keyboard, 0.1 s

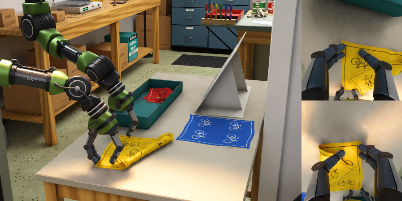R -151 599 1160, -2 100 0, -98 -2 22, 32, tips 0 -25 146, 12 24 146, -12 24 147. L -111 598 1357, -2 100 0, 98 2 -21, 32, tips 0 25 145, 12 -24 147, -12 -24 147. Base. Camera 621, 0 34 94, 100 1 0

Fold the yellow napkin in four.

R> w1 x1
